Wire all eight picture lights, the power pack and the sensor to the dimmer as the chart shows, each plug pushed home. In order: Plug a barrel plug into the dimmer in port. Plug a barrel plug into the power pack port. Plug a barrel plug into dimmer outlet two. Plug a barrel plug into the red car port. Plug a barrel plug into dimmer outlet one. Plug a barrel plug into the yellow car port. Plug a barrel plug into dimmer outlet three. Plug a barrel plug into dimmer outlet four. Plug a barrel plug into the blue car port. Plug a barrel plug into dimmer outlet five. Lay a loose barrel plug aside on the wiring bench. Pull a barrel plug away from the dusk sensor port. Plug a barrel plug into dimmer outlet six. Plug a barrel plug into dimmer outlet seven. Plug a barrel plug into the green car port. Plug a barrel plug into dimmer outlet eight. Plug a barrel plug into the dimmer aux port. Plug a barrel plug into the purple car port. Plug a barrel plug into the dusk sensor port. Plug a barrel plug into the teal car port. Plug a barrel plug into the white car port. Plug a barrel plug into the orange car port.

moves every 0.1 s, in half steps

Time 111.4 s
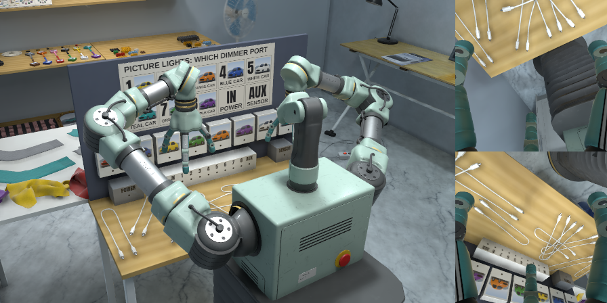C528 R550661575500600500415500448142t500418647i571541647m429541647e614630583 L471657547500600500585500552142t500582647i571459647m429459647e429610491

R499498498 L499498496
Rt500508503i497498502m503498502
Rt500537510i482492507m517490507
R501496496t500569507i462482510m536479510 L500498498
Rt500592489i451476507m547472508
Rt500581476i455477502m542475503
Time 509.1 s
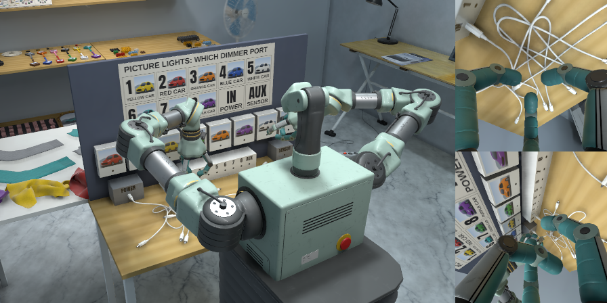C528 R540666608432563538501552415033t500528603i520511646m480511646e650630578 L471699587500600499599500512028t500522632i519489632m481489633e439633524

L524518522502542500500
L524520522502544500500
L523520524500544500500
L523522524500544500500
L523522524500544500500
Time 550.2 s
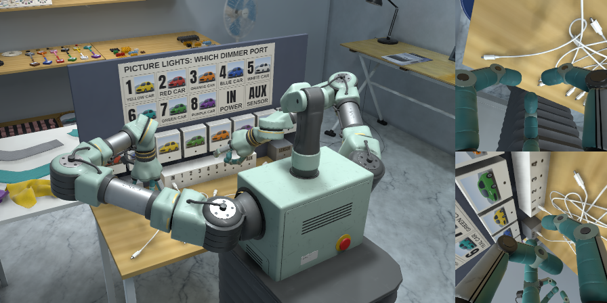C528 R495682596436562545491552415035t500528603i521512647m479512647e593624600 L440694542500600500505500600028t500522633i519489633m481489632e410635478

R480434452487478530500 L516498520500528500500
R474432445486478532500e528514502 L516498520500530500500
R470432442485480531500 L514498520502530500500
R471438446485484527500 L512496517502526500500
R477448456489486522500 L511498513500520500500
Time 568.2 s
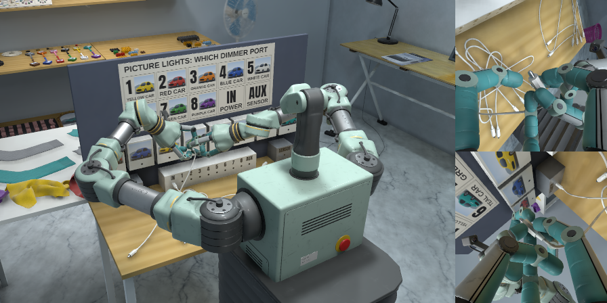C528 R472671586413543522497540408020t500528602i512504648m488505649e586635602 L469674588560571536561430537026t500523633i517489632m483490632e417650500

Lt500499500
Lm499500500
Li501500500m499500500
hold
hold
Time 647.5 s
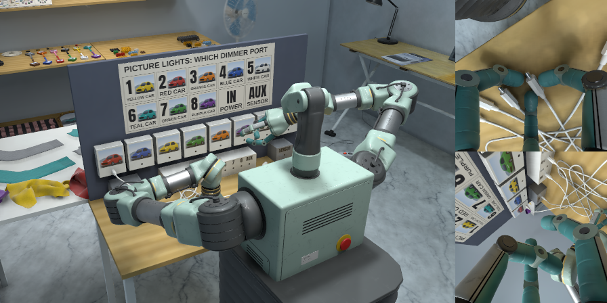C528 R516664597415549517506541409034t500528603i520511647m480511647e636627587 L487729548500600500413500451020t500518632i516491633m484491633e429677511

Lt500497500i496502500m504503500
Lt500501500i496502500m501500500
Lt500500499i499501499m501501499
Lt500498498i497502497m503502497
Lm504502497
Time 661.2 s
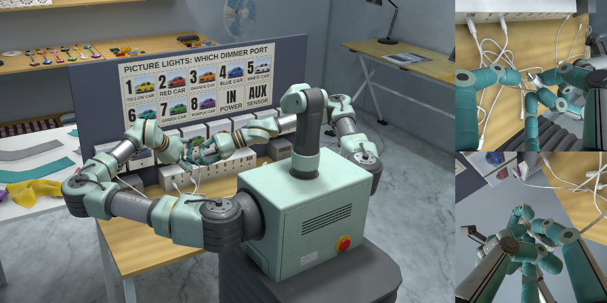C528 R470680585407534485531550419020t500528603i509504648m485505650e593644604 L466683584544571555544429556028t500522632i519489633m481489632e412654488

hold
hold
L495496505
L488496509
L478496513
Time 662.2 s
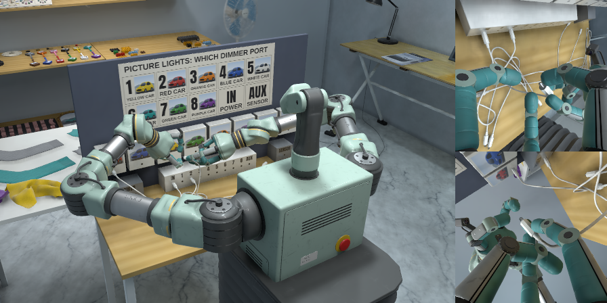C528 R470680585407534485531550419020t500528603i509504648m485505650e593644604 L458680587544571555544429556028t500522632i519489633m481489632e411653488

L479470483
L482470481
L488472481
L491478484
L496486489
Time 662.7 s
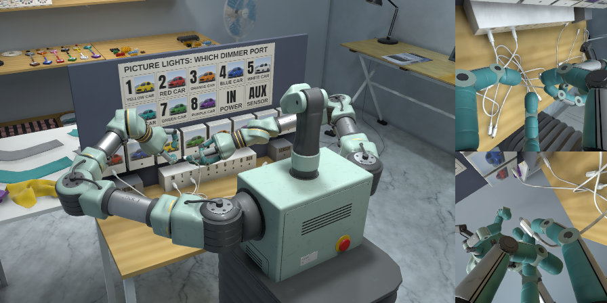C528 R470680585407534485531550419020t500528603i509503648m485505650e593644604 L454674583544571555544429556028t500522632i519489633m481489632e410650484

hold
hold
hold
hold
hold
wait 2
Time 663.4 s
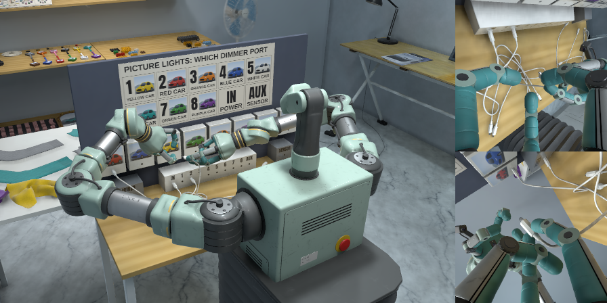C528 R470680585407534485531550419020t500528603i509503648m485505650e593644604 L453674583544571555544429556028t500522632i519489633m481489632e410649484

R502502500503502495500 L502498490497494503500
R502508500509502490500 L502500482495486505500
R501514502512504482500e477454495 L502500474490476508500
R501518504515506479500 L501500469488470509500
R501522506518510477500 L501500467483468510500
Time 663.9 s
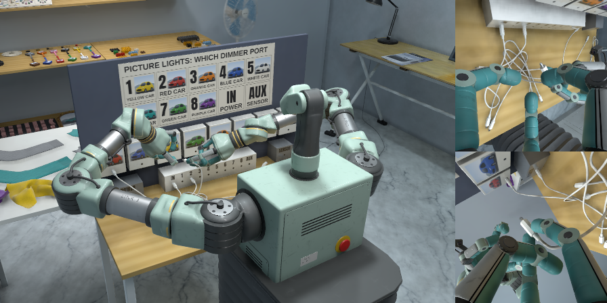C528 R470684586411545491535553422020t500528603i509503648m485505650e590639603 L453675578532576556538435566028t500522632i519489633m481489632e410647481

R501524506518510477500e464462494 L502500466483466510500
R501526506516512477500 L501502467482466508500
R500524508516514477500 L501502467482466506500
R498528508515516479500 L499504467482466506500
R498526508517516479500 L499502467482468506500
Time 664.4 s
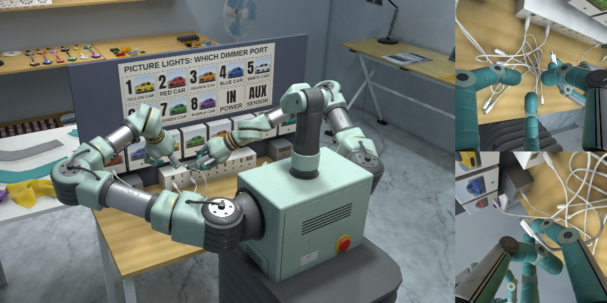C528 R470690588420560506536556426020t500528603i509503648m485505650e582632601 L452676571513585551521447582028t500522632i519489633m481490632e410640481

R498528508517518481500 L500502465480468506500
R498526508517520481500 L502502466481468504500
R499526506516520483500e445486487 L499502467481466504500
R497524505518520486500 L499502467481466502500
R499524504518520486500 L499502467482466500500
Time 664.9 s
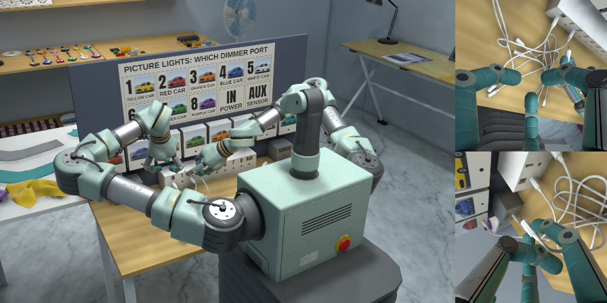C528 R469697591431568526533561428020t500528603i509503648m485505650e572629599 L451678563500592539499461592028t500522632i519489633m481490632e412634483

R497524503518520486500 L499504467480466499500
R499522504516520485500 L499502467480466499500
R497524505516522485500 L497502469480468497500
R497524505516522483500e427486469 L497502469482468496500
R496526507516522483500 L497504469482466496500
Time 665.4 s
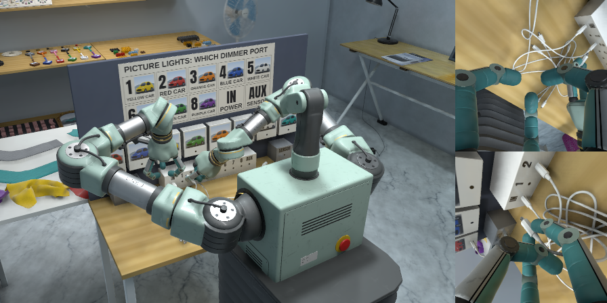C528 R469703593445571544530566431020t500528603i509503648m485505650e557626594 L450679556493597524474475593028t500522632i519489633m481489632e413630484

R494526507516520483500 L497506467481466495500
R495530511514520483500 L497504467481466494500
R492536515514520483500 L497504467483468492500
R491542521512518484500 L497502467483466492500
R489544528509514488500 L497504467483466492500
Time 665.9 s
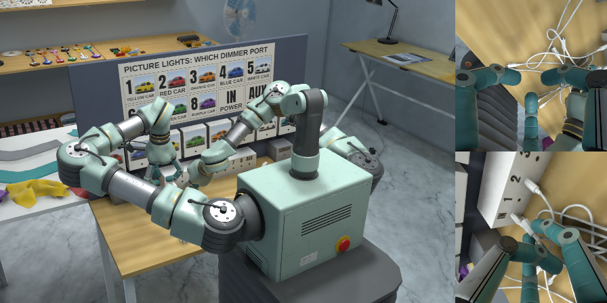C528 R467712597462571559528570434020t500528603i509503648m485505650e542627586 L449681548495599509449489585028t500522632i519489633m481489632e413629484

R488542536506508493500e469538493 L497504469484468490500
R487534538 L499502471486472491500
R488522534 L500500475490478491500
R494512519 L501500486493486496500
hold
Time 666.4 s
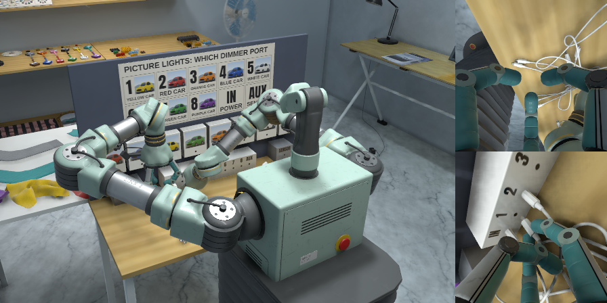C528 R464718604465571561528570435020t500528603i509503648m485505650e538634586 L448682542500600500434500575028t500522632i519489633m481489632e412630482

R502498500
hold
hold
hold
hold
R502496500
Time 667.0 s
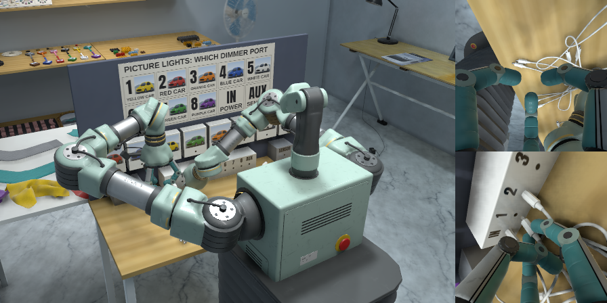C528 R464718604465571561528570435019t500528603i509503648m485505650e538634586 L448682542500600499434500575028t500522632i519489633m481490632e412630483

hold
hold
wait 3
R501498502504496501500
R501500504505492503500
R499500506509488504500
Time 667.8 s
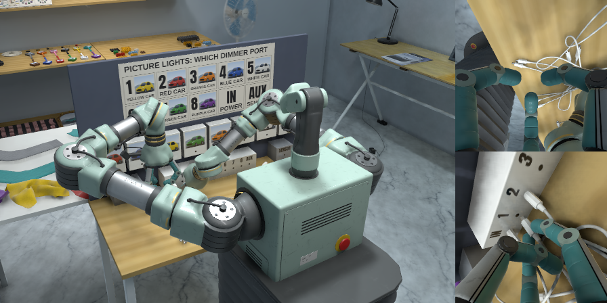C528 R463718604463569562529572437020t500528603i508503648m485505650e538634586 L448682542500600499434500575028t500522632i519489633m481490632e412630483

R498500508509488506500
hold
hold
R502498499500498500500
hold
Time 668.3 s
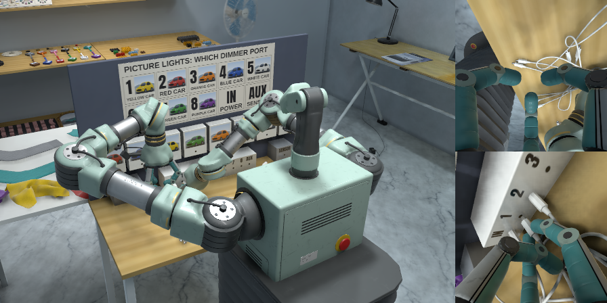C528 R463719605458566562530575441019t500528603i508503648m485505650e539635587 L448682542500600499434500575028t500522632i519489633m481490632e412630483

hold
hold
hold
hold
hold
hold
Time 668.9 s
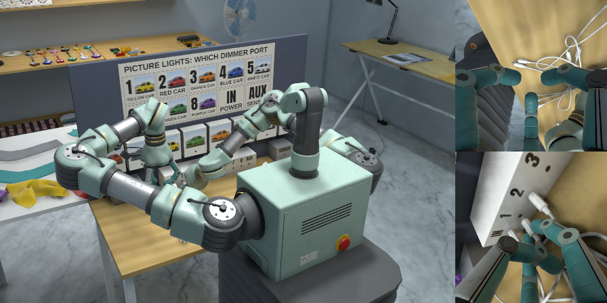C528 R463719605458566562531575441019t500528603i508503648m485505650e540635587 L448682542500600499434500575028t500522632i519489633m481489632e412630483

R504496501
R504494501
R503494503
hold
hold
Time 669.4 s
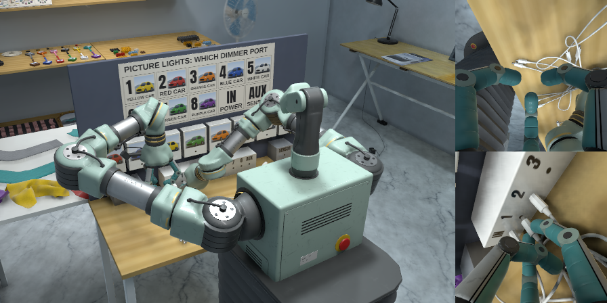C528 R463718606458566562531575441019t500528603i508503648m485505650e540635587 L448682542500600499434500575028t500522632i519489633m481490632e412630483

hold
hold
R501496502
R501496504
R501498504
R501498504
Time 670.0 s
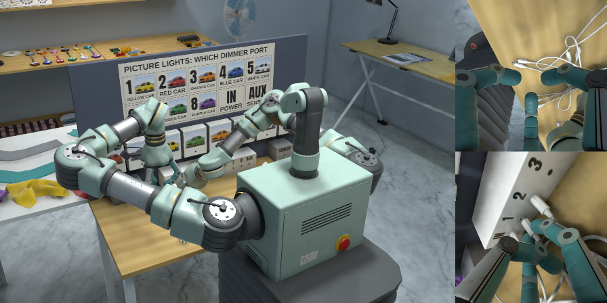C528 R463718606458566562531575441019t500528603i508503648m485505650e540635588 L448682542500600499434500575028t500522632i519489633m481489632e412630483

R501498506
R501498506
R500498508
R498498510 L504498501
hold
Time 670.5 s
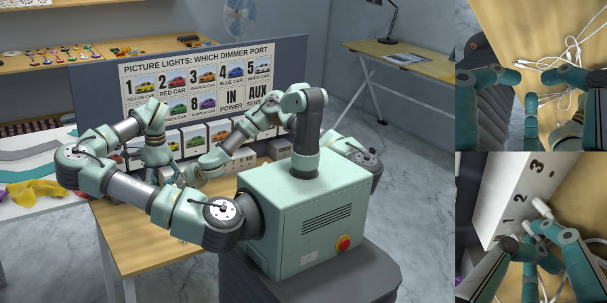C528 R462718607458566562531575441020t500528603i508503648m485506650e540636588 L448681542500600500434500575028t500522632i519489633m481490632e413630483

hold
hold
R501496506i499501498
R501494506i498501497
Ri499502497
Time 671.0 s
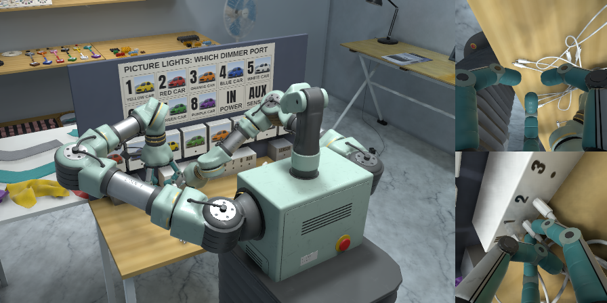C528 R462718608458567562531574441021t500528603i509505647m486508650e540636588 L448682542500600499434500575028t500522632i519489633m481489632e413630483

Rt500500499i496501496
Ri493499496
Ri490498497
hold
Ri497498501m506497496
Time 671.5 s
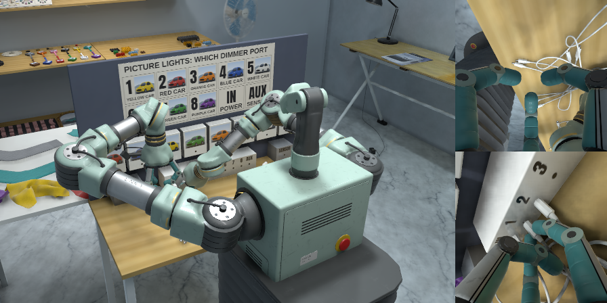C528 R462718608458567562531574441020t500528602i509505647m485507650e540636588 L448682542500600499434500575028t500522632i519489633m481490632e413630483

Rt500500501i495497501m512495494
Ri494497500
Ri492497498
Ri489498495m511495494
Ri490500494
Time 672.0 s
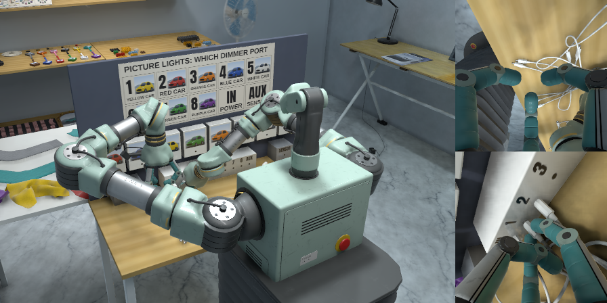C528 R462718608458567562531574441019t500528603i509503649m486507649e540636588 L448682542500600499434500575028t500522632i519489633m481489632e413630483

Ri492504495
hold
hold
hold
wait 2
R501496502
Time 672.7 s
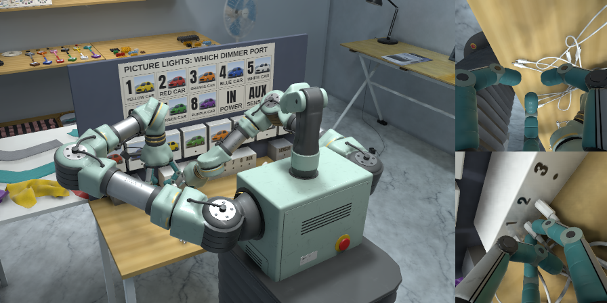C528 R462718608458566562531575441020t500528603i509505647m486508649e540636588 L448682542500600499434500575028t500522632i519489633m481489632e413630483

hold
R501496504
hold
R501498504
R501498504
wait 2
R501498504
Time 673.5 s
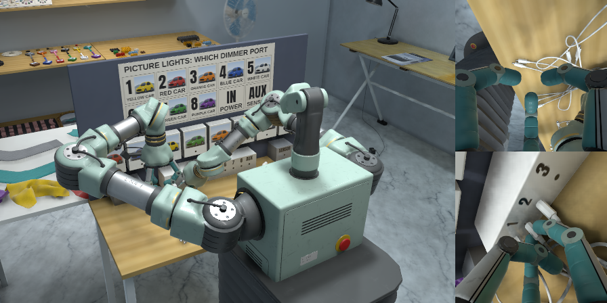C528 R461718609458567562531574441021t500528603i509506647m486509649e540636588 L448682542500600499434500575028t500522632i519489633m481489632e413630483

R499498506
R499496506
R499496506
hold
R498498508
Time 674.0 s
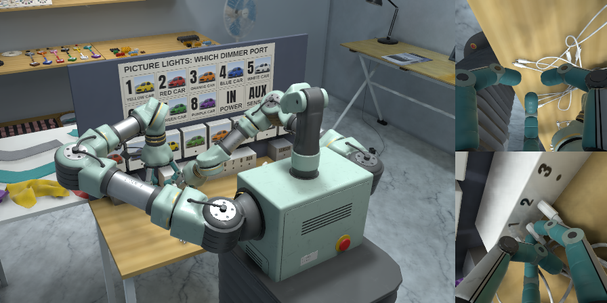C528 R461718609458567562531574441022t500528603i509508647m486508649e540636588 L448682542500600499434500575028t500522632i519489633m481490632e413630483

hold
R501498506
hold
hold
R501496506
R498496508
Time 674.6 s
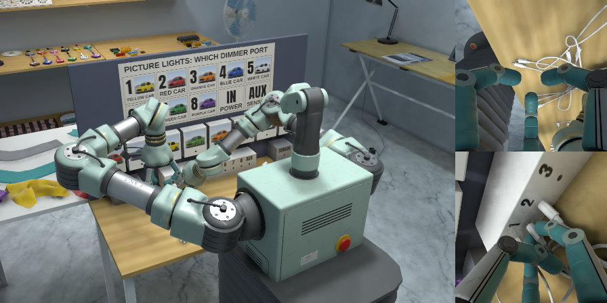C528 R461718609458567562531574441022t500528603i509509647m486508649e540636588 L448682542500600499434500575028t500522632i519489633m481489632e413630483

R498496510
R498496510
hold
hold
hold
hold
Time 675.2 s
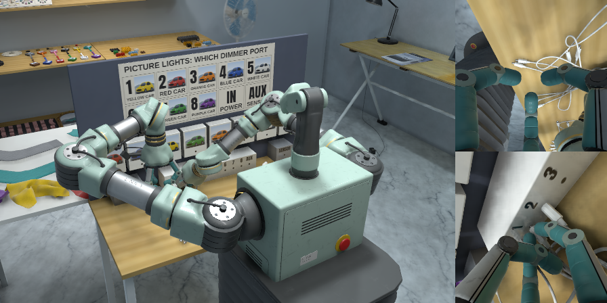C528 R460717610458566562531575441020t500528603i508509647m488505648e540636588 L448682542500600499434500575028t500522632i519489633m481489632e413630483

Ri509505499m492505500
Rm491505499
Ri509505499m491505499
Rt500500499i511505500m494503500
Rt500500498i515506503m500500501
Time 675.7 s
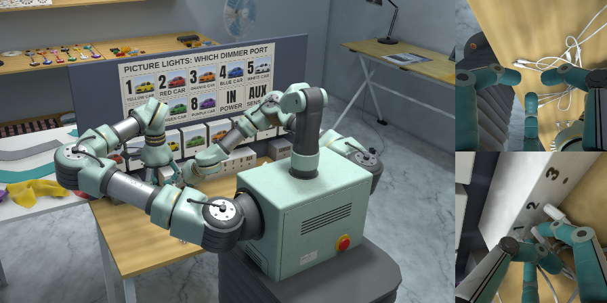C528 R460717611458566562531575441030t500528602i512513643m479510647e540636588 L448682542500600499434500575028t500522632i519489633m481489632e413630483

R506500501500498500500i519507505m503498501
hold
Ri512502505
Rt500500501i507499504
Rt500500502i502497503
R507502504i499496502
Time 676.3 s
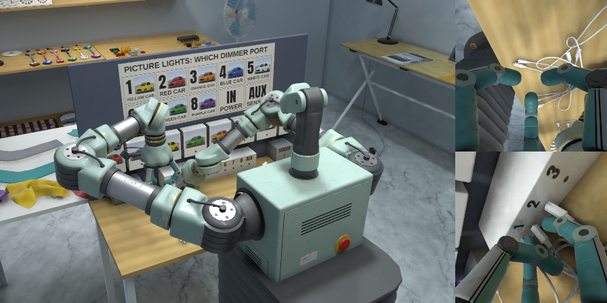C528 R460717610458566562531575441031t500528602i518514648m482508647e540636588 L448682542500600500434500575028t500522632i519489633m481490632e413630483

Ri498496502
Ri498496500
Ri499497499
Ri501498497
R502500500500500500500i506502498
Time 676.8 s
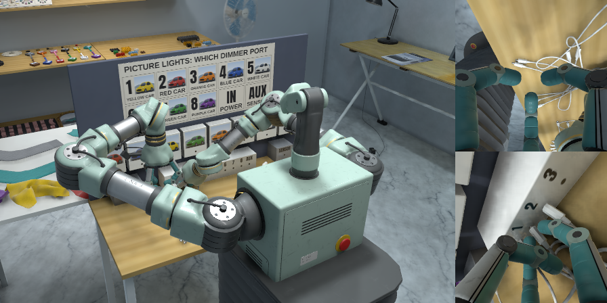C528 R460717611458567562531574441027t500528603i512511647m482508647e540636588 L448682542500600499434500575028t500522632i519489633m481490632e413630483

R503502495497502497500i509504499e495498495
R507504487491502496500i511505500
R508504481487504493500i513507502
R511504478485504492500i512508504
R511504478487504493500i506506504
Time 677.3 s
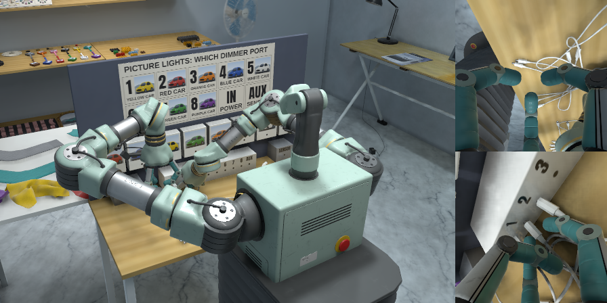C528 R461718608462572558532569436033t500528603i521515646m482508647e540635587 L448682542500600499434500575028t500522632i519489633m481490632e413630483

R512506476487504493500i499500503m500501500
R508504481491504496500i496497500m500502500
R505500489i495495499
Rm499502499
hold
